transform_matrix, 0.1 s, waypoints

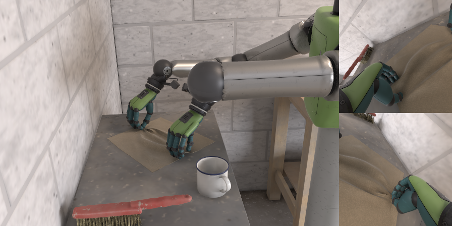R 659 -118 11, 3 2 -100, 72 69 4, 0, tips 17 46 118, 20 56 122, 4 60 122, -12 63 122, -28 65 109. L 497 44 15, 2 0 -100, -73 -68 -1, 36, tips 13 -17 124, 21 -69 125, 4 -68 125, -12 -69 122, -27 -71 109. Camera 350 1045 625, 16 -89 -43, -99 -15 -4
right matrix: -0.690 0.723 0.032 0.659 0.723 0.690 0.024 -0.118 -0.004 0.040 -0.999 0.011; gripper: 0.000; thumb: 0.017 0.046 0.118; index: 0.020 0.056 0.122; middle: 0.004 0.060 0.122; ring: -0.012 0.063 0.122; little: -0.028 0.065 0.109
left matrix: 0.682 -0.731 0.015 0.497 -0.731 -0.682 0.003 0.044 0.009 -0.013 -1.000 0.015; gripper: 0.036; thumb: 0.013 -0.017 0.124; index: 0.021 -0.069 0.125; middle: 0.004 -0.068 0.125; ring: -0.012 -0.069 0.122; little: -0.027 -0.071 0.109

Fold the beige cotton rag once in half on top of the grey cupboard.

right matrix: -0.679 0.734 0.027 0.658 0.734 0.679 0.023 -0.120 -0.001 0.035 -0.999 0.003; gripper: 0.007; thumb: 0.016 0.036 0.122; index: 0.020 0.057 0.124; middle: 0.004 0.059 0.124; ring: -0.012 0.056 0.122; little: -0.028 0.058 0.109
left matrix: 0.683 -0.730 0.022 0.497 -0.731 -0.682 0.026 0.046 -0.004 -0.034 -0.999 0.004; gripper: 0.000; thumb: 0.017 -0.049 0.115; index: 0.020 -0.053 0.121; middle: 0.004 -0.060 0.123; ring: -0.012 -0.064 0.122; little: -0.027 -0.065 0.109
